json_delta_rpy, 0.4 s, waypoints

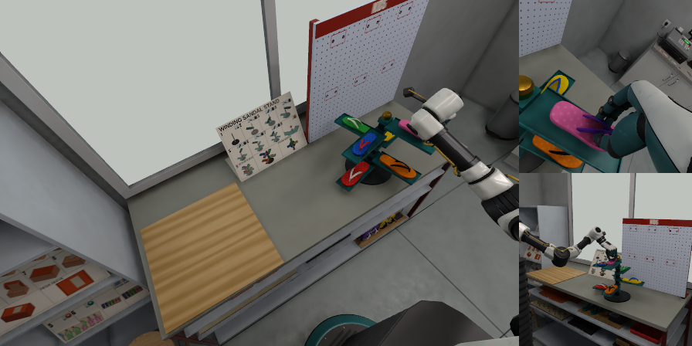R 427 -650 342, 11 -5 -99, 6 -100 6, 11, tips 14 27 124, 23 55 126, 6 53 125, -10 43 56, -22 41 51. Base. Camera 239 174 1025, 52 -31 -79, -64 -76 -12

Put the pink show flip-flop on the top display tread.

{"arm": {"position": {"x": 1.0, "y": 0.8, "z": -10.9}, "rotation": {"roll": 0.0, "pitch": 0.3, "yaw": -0.4}, "grip": 0.00, "thumb": {"thumb_x": 3.0, "thumb_y": 14.0, "thumb_z": -4.0}, "index": {"index_x": -2.0, "index_y": -10.0, "index_z": -3.9}, "middle": {"middle_x": -0.3, "middle_y": -3.7, "middle_z": -1.5}, "ring": {"ring_x": -0.1, "ring_y": 0.3, "ring_z": -0.1}, "little": {"little_x": 0.4, "little_y": 0.0, "little_z": -0.1}}}
